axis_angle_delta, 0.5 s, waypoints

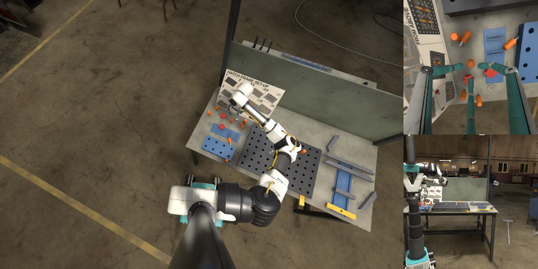R 597 -174 942, 0 0 -100, -55 83 0, 40, tips 0 -27 199, 23 13 200, -22 13 200. Base. Camera 34 -1 1970, 36 4 -93, 11 -99 0

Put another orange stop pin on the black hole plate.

position: 0.2 0.5 -3.0; rotation: 0.51 -0.77 0.39 0.3; gripper: 4.1; thumb: 0.0 0.1 0.1; index: -0.1 0.0 0.0; middle: -0.1 0.0 0.0
base: 0.0 0.0 0.0
